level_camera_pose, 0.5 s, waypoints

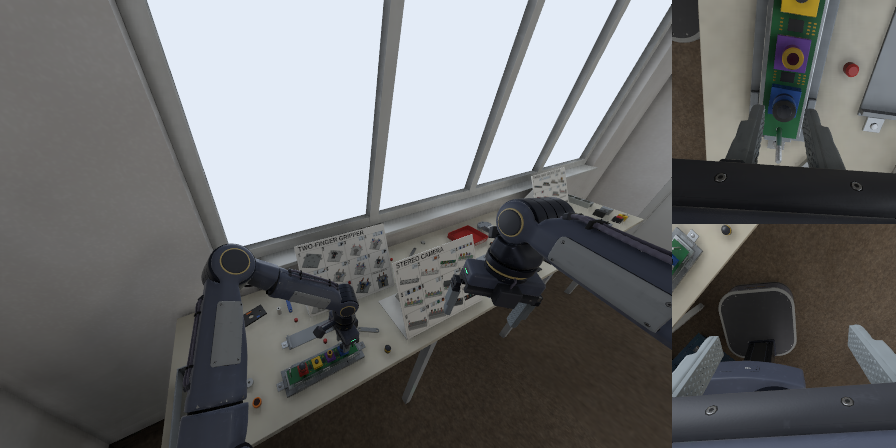R 292 403 279, 0 100 0, 97 0 -24, 110. L 23 746 406, 0 100 0, -48 0 88, 33. Base. Camera 831, 0 55 83, 100 0 0
R573601320500600500597500476110 L506686352500600500452500588033 B500500500

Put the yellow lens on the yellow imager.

L512676353500600500414500551033
